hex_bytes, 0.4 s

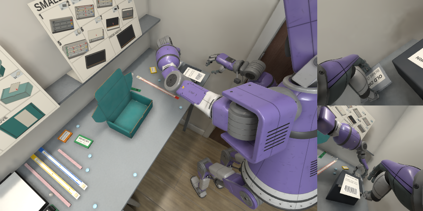R 288 620 665, -35 85 39, -57 -53 63, 35, tips 15 22 124, 21 72 125, 4 72 125, -12 72 122. L 106 725 833, 1 100 2, -55 2 -84, 68, tips 15 -7 125, 21 -89 126, 4 -90 126, -13 -84 122. Base. Camera 1620, 0 83 56, 100 0 0

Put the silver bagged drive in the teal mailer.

800800800800800800A2580080080080080080080080080080080080082097D484800800800720800800800800800800800800800800800800800800800
